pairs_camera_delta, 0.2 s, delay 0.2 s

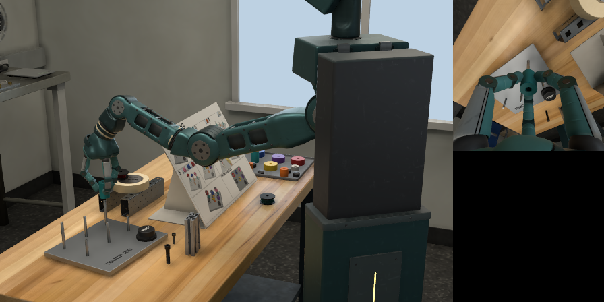R -343 101 1798, 1 95 31, 100 2 -9, 23, tips 0 -19 152, 17 10 152, -18 10 152. Base. Camera 780, -1 -95 -31

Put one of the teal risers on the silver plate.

position x=-1 y=+6 z=+2 grip=-15 thumb thumb_x=+0 thumb_y=+7 thumb_z=-3 index index_x=-8 index_y=-7 index_z=-4 middle middle_x=+9 middle_y=-8 middle_z=-5 | base forward=+0 left=+0 turn_left=+0.0
